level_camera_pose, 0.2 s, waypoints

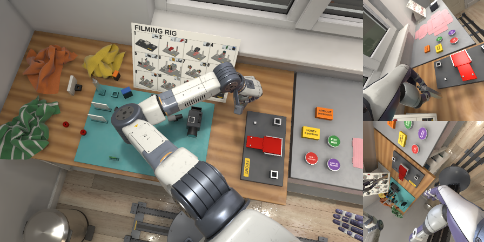R 493 861 -20, -94 -4 33, 4 97 24, 96, tips 15 -12 123, 21 106 124, 4 106 125, -13 107 122, -28 104 102. L 238 948 392, -1 100 0, -98 -1 -18, 4, tips 15 -33 124, 16 -59 125, 6 -45 62, -10 -43 56, -22 -42 50. Base. Camera 1139, 0 95 31, 100 0 0
R623715245406496533504597524096t500500500i500500500m500500500r500500500l500500500 L560737348499600500402499482004t500500500i500500500m500500500r500500500l500500500 B500500500

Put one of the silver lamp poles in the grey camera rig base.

L575737345500600500400500496000t502485496i502513495
